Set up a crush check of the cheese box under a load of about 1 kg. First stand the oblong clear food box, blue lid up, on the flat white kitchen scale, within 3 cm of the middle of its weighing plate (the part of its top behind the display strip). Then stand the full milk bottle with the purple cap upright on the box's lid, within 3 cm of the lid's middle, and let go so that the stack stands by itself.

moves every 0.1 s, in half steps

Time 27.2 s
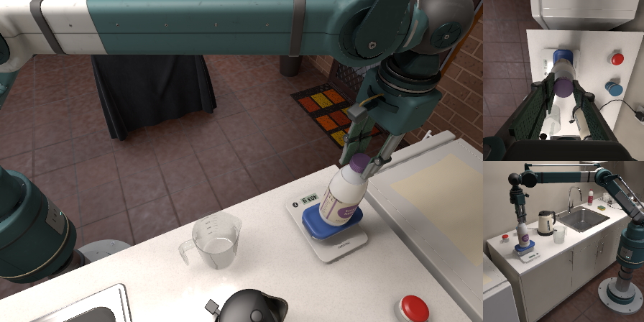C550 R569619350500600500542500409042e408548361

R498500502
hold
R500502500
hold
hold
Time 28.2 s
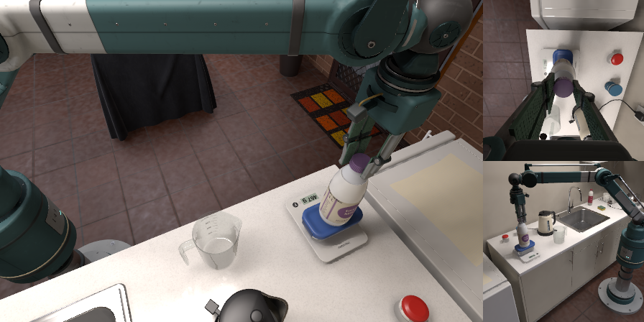C550 R569619350500600499542499409042e408547362

hold
hold
hold
R500500500500500500540
R500500500500500500540
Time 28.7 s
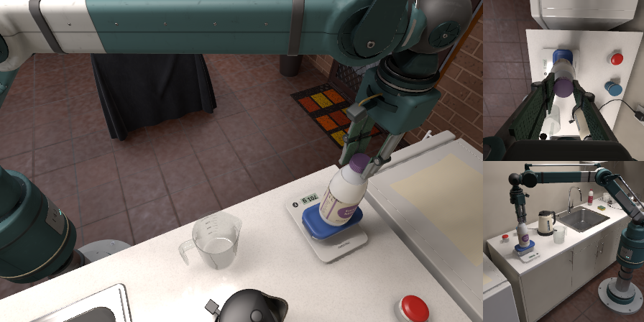C550 R569619350500600499542499409042e408547362

R500498500500500500540
R500498500500500500540
R500500500500500500536
R500502500
hold
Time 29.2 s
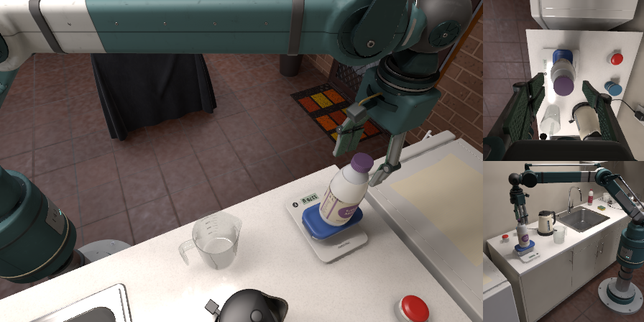C550 R569619350500600499542499409090e408547362

hold
hold
hold
hold
hold
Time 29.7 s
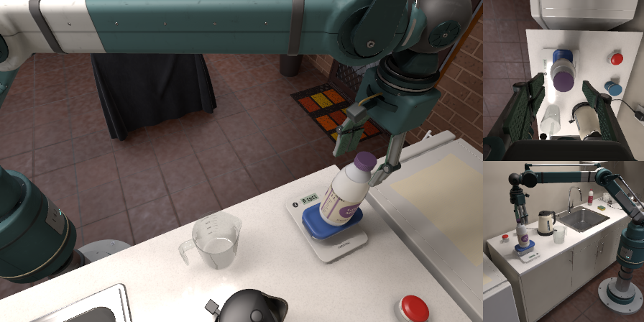C550 R569619350500600499542499409090e408547362

hold
hold
hold
hold
hold
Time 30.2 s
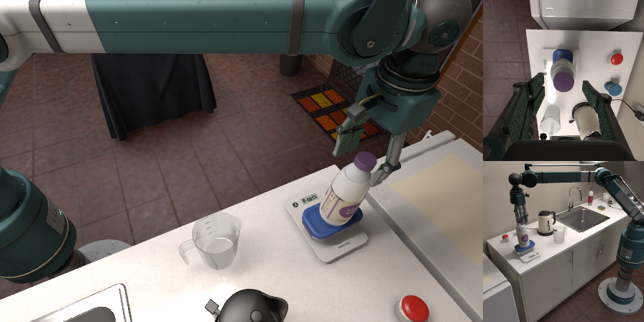C550 R569619350500600499542499409090e408547362

hold
hold
hold
hold
R500504500
R500504502502500500505
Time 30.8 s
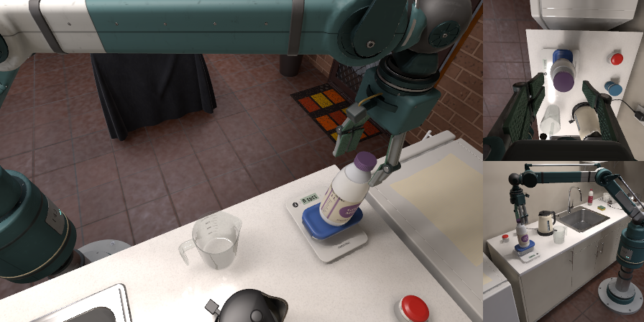C550 R569619350500600499542499409090e408547362

R500494502
R498480500500500500516
R498464498
R495452497502500500525
R491444498
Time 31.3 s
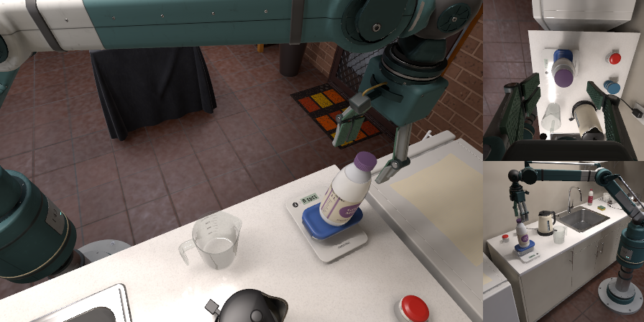C550 R569612350500600500542500409119e408547361

R485438497500500500518
R474434495
R464436493500500500519
R452444494
R443456493500498500516
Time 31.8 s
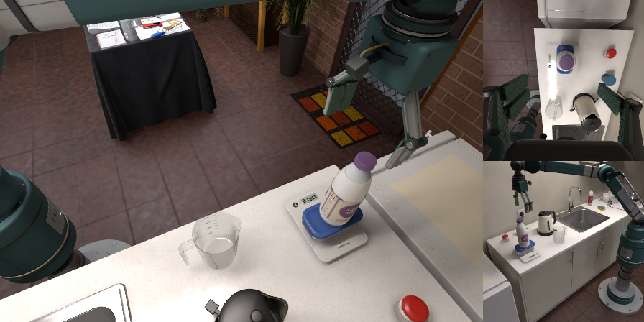C550 R560596348500600500542500409152e401541361

R437468491
R437478491500500500500
R439484492
R446488495
R463492497
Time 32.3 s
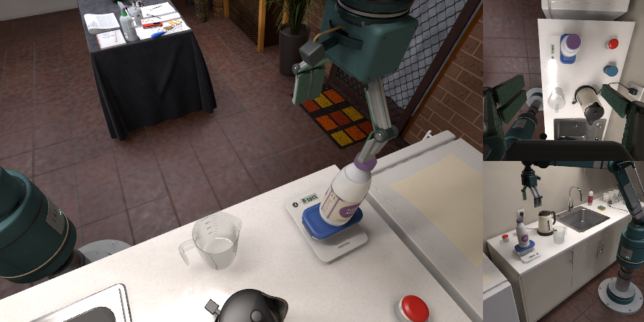C550 R544590346501600500543500410164e383526361

R475494499
R488498500
R492498500
hold
hold
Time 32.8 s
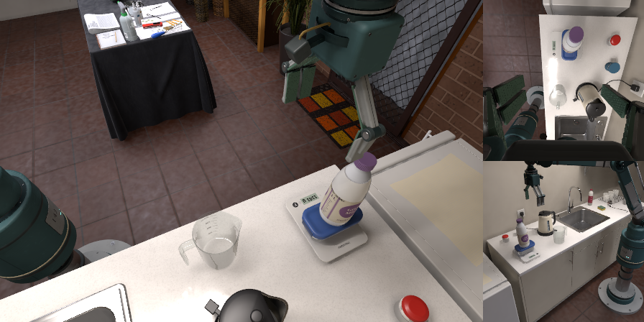C550 R540589346500600500543500410164e379524362

hold
hold
hold
hold
hold
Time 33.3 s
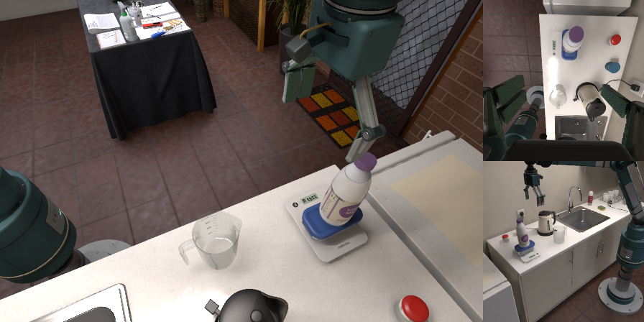C550 R540589346500600500543500410164e379524361

hold
hold
hold
hold
hold
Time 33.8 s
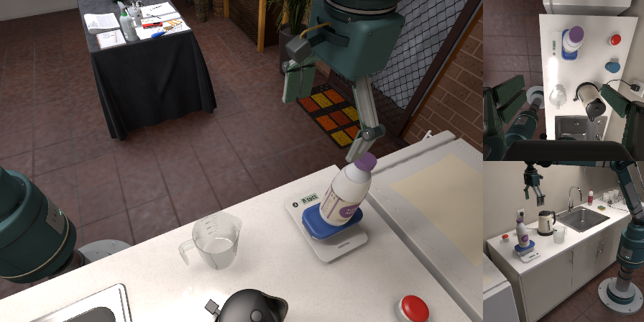C550 R540589346500600500543500410164e380524362

done
